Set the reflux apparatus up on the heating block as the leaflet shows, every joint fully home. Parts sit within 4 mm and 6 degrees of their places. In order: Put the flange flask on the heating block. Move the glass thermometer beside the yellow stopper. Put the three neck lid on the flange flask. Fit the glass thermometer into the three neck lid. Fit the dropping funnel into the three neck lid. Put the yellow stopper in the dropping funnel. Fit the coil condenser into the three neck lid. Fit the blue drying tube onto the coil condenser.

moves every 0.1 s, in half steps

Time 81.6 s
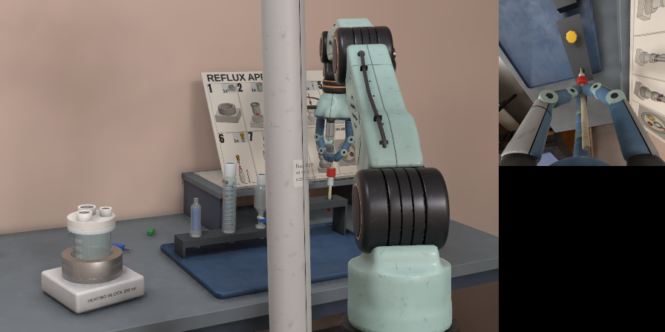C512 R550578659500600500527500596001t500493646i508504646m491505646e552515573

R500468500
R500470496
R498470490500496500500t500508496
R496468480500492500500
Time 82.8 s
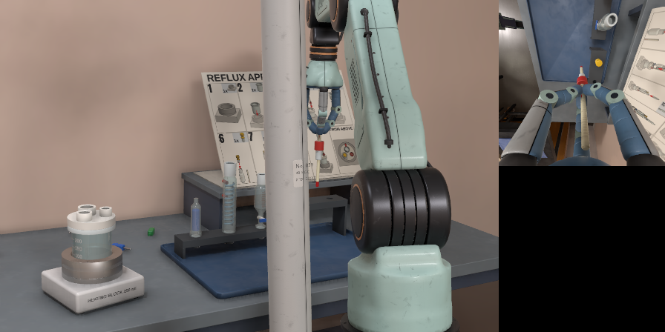C512 R539558637500600501494499600001t500493646i508504646m491505646e547490550

R439486447498478499500
R433486449498478499500i486496492m514493491
R431486450500476500500
R432486451499476502500
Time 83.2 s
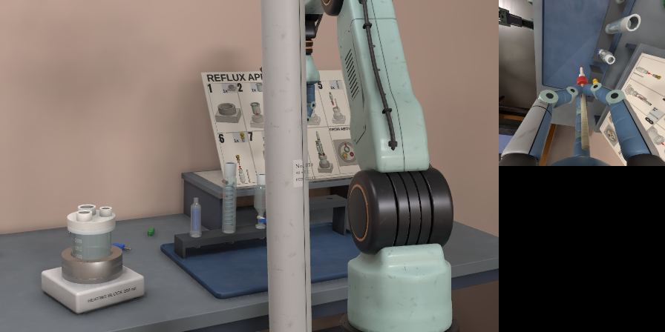C512 R524555625500600500477500597001t500493646i507505646m491505646e543485540

R433486449497478501500
R432486451497478501500
R432488451499478502500
R432488451500478500500
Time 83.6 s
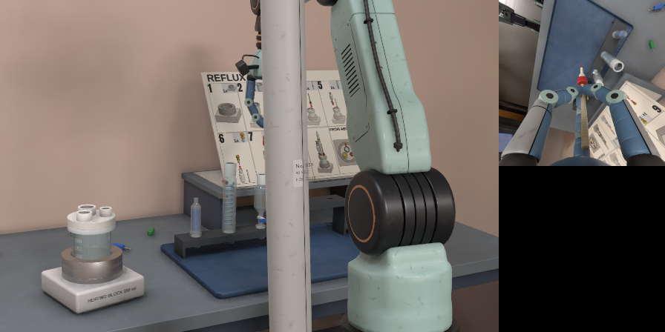C512 R510552614500600500461500592001t500494646i507505646m491505646e540481533

R431488450500478500500
R432488451499478502500
R432488451499478502500
R432488451499478502500
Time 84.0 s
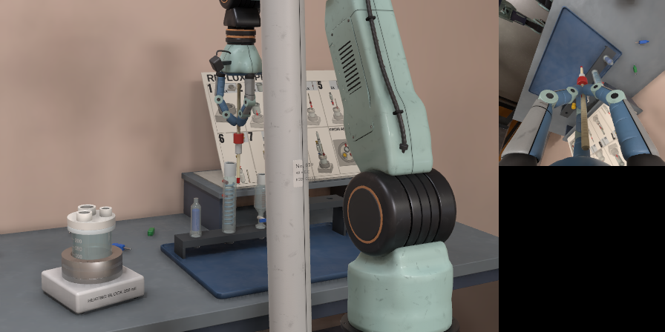C512 R494550603500600500446500584001t500494646i507505646m491505646e537479528

R432488451497478501500
R433490449498478499500
R433492449500480500500
R433492449499480502500
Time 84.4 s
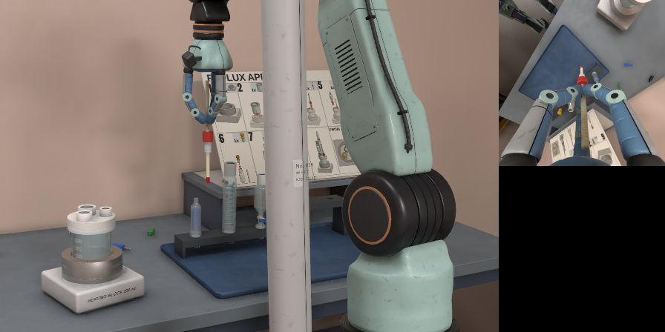C512 R480548592501600500433500574001t500494646i507505646m491505646e533479524

R433496449499482502500i487494493m515494492
R432500451499484502500
R431500450499484502500
R431502450500486500500
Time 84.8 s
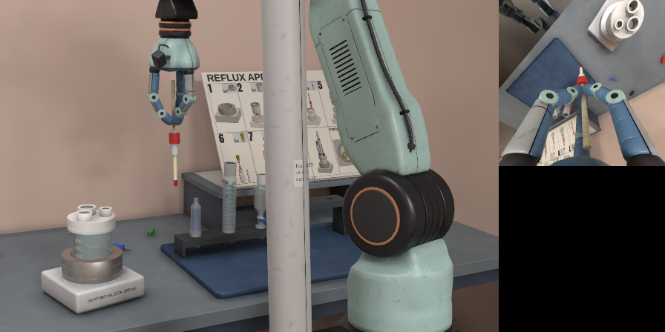C512 R465547581500600500424500564001t500494646i508505647m491506646e529480523

R435502450500486500500
R435502450499486502500
R436504453499488502500
R442506458497488501500t499507497i486495492
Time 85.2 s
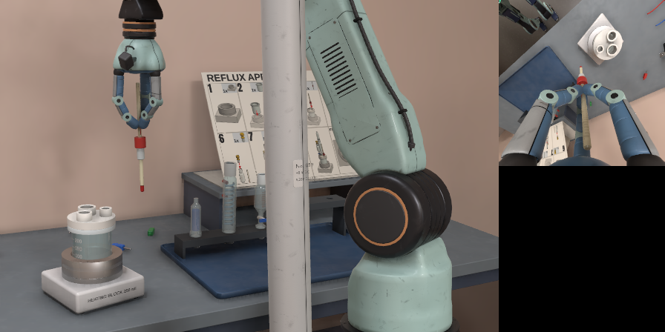C512 R452547572500600500418500557001t500494646i508505647m491506646e522482522

R449506463497490501500
R457508469500494500500
R464508477500496500500
R474508484
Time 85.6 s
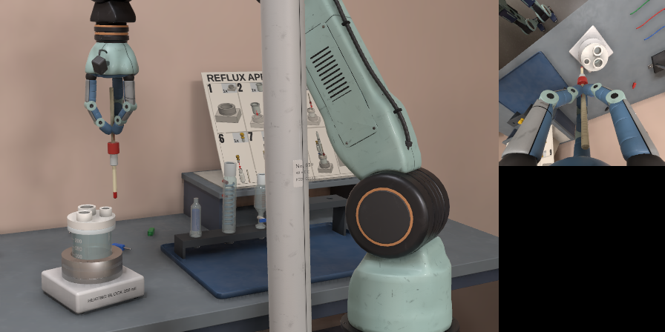C512 R441549564501600500415501552002t500494647i508505647m491506646e516485521

R484506488
R492504494
R495504496
hold
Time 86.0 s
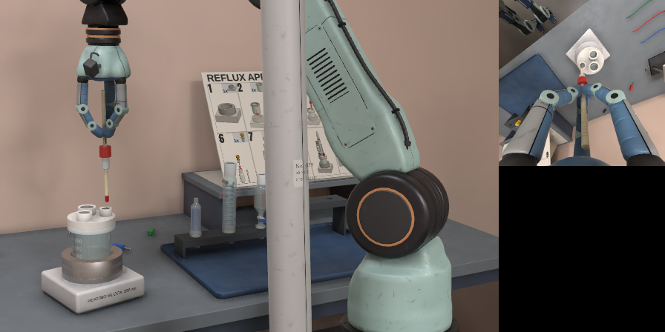C512 R438550562500600499414501552001t500494647i508505647m491506646e514485521

hold
hold
R500500500501500503500
R500502500
R503506499
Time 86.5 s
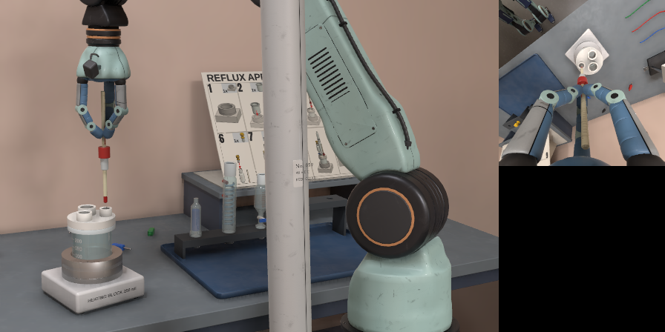C512 R438551562499600500414499552001t500494647i508505647m491506646e515485521

R504510497501500503500
R502512496
R502514496
R501518498
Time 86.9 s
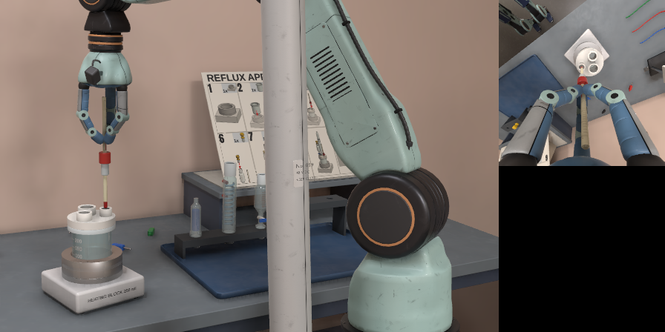C512 R438554561498600500414498552001t500494647i508505647m491506646e516484520

R502520501
R502524501
R500524500
R500524500
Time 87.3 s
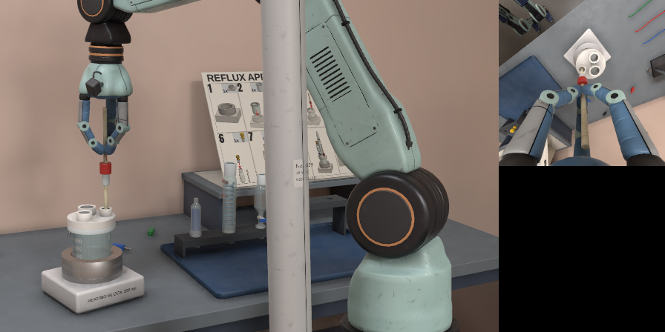C512 R438558561498600500414498552001t500494647i508505647m491506646e516484521

R500524500502500501500
R499524502
R500524500
R500524500
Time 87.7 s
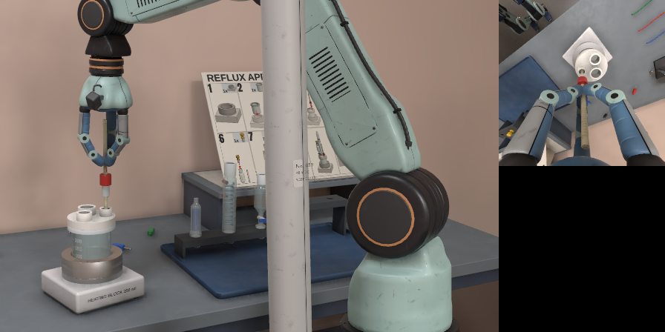C512 R438564561498600501414498552001t500494647i508505647m491506646e515485521

R500522500
R500516500
R500510500
hold
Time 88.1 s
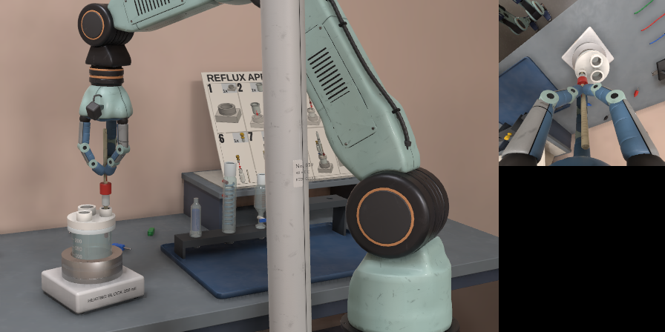C512 R438567561498600501414498552001t500494647i508505647m491506646e515485521

hold
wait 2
R500502500
R500504500498500499500
R498504499
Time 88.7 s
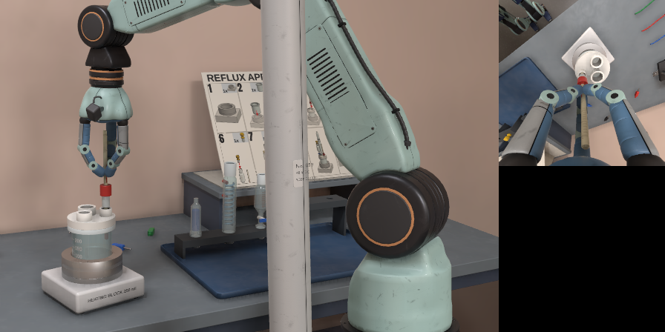C512 R438568561498600500414498552001t500494647i508505647m491506646e514485521

R497504501
R500504500
R500506500
R500506500
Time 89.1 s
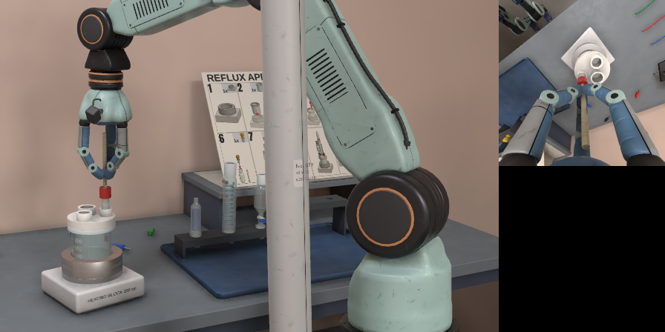C512 R438569561498600500414498552001t500494647i508505647m491506646e514486522

R500508500
R501506498
R501506498
R500506500
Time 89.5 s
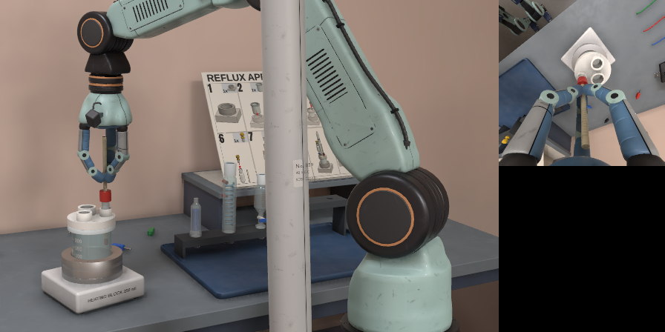C512 R438571561498600500414498552001t500494647i508505647m491506646e514486522

R500506500
R500506500
R500506500
R500506500
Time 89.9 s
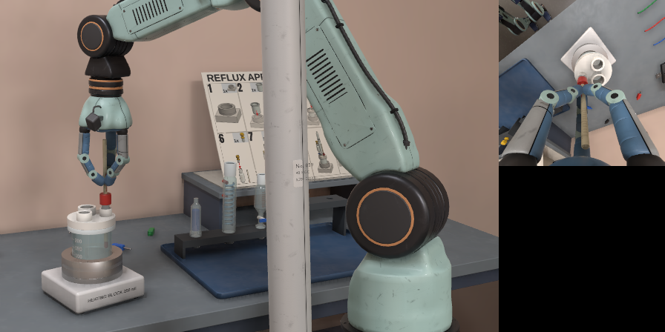C512 R438572561498600500414498552001t500494647i508505647m491506646e514486522

R499506502
R499506502
R500506500
R501508498
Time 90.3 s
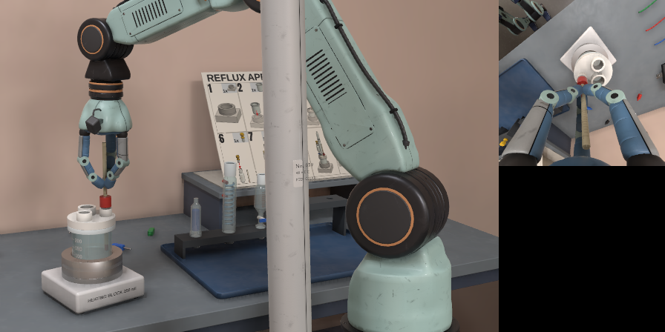C512 R438574561498600500414498552001t500494647i508505647m491506646e513486522

Rt499506497m514492491
R500504500
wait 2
Rt499505497i489496494m511495493
Rt500502499i496499498m504498498
Rt500499500i501501500m499500500
Rt500497500i503502500m497501500
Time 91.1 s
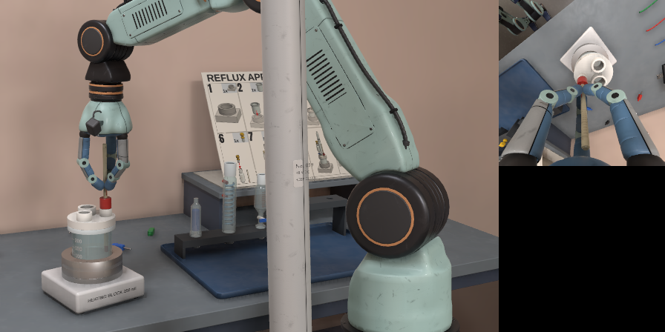C512 R438574561498600500414498552004t500492647i509506647m489506646e513486522

Rt500495500i504502500m496502500
Rt500487500i510505500m490506500
Rt500489500i508504500m493505500
Rt500493500i505503500m497502500
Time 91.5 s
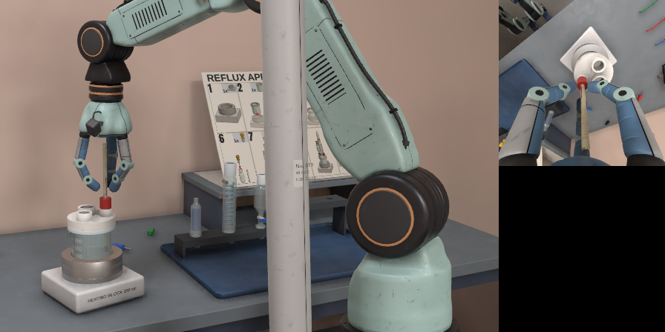C512 R438574561498600500414498552024t500481647i517510646m482511646e513486522

hold
hold
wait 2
R500496500t500489500i509505500m491505500
R500492500
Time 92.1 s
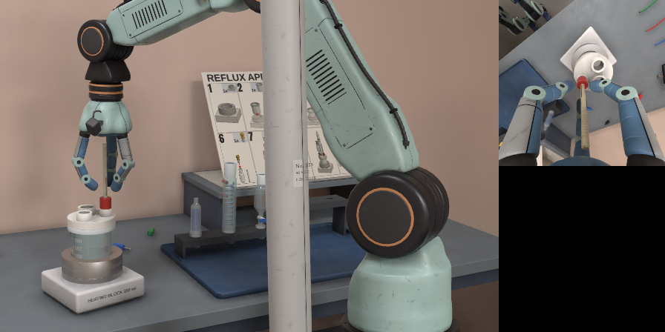C512 R438574561498600500414498552034t500474647i521512647m479512646e513486522

R500482500
R500474500i504502500
R500464500
R500458500
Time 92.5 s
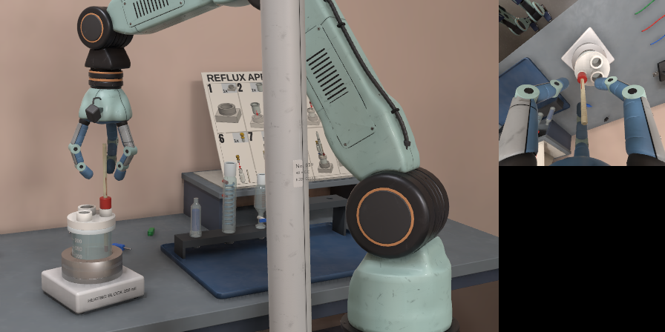C512 R438567561498600500414498552046t500469647i527515647m474515646e514485522

R500454500
R497454501
R499454502
R501454503
